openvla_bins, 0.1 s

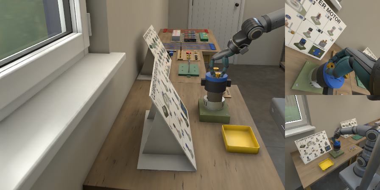R 311 -86 1099, 2 91 40, -89 -17 43, 16, tips 14 25 104, 18 53 106, 3 54 105. Base. Camera 575, -1 -91 -40

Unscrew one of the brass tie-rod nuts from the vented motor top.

128 128 128 128 99 115 4 128 128 128 128 128 128 128 128 128 128 128 128
